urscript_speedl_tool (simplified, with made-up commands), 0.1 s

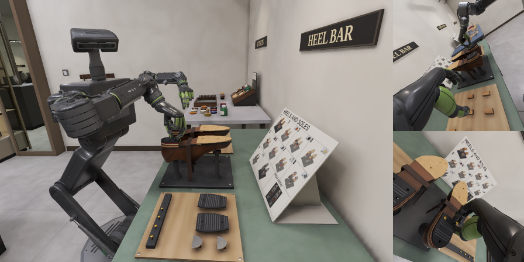R -96 278 773, -2 99 -17, 100 0 -9, 9, tips 15 35 124, 24 60 126, 6 59 125, -10 41 63, -21 39 57. L -78 253 1207, 9 94 -33, -24 34 91, 67, tips 15 -6 124, 24 -88 126, 7 -87 126, -10 -41 66, -22 -39 59. Base. Camera 1285, -1 32 95, 100 4 0

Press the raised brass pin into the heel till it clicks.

right: speedl(in_tool([0.000, 0.000, 0.000, 0.00, 0.00, 0.00]), a=5)
right: rq_move(226)
right: set_thumb([0.000, 0.000, 0.000])
right: set_index([0.000, 0.000, 0.000])
right: set_middle([0.000, 0.000, 0.000])
right: set_ring([0.000, 0.000, 0.000])
right: set_little([0.000, 0.000, 0.000])
left: speedl(in_tool([0.000, 0.000, 0.000, 0.00, 0.00, 0.00]), a=5)
left: rq_move(78)
left: set_thumb([0.000, 0.000, 0.000])
left: set_index([0.000, 0.000, 0.000])
left: set_middle([0.000, 0.000, 0.000])
left: set_ring([0.000, 0.000, 0.000])
left: set_little([0.000, 0.000, 0.000])
set_base([0.000, 0.000, 0.00])
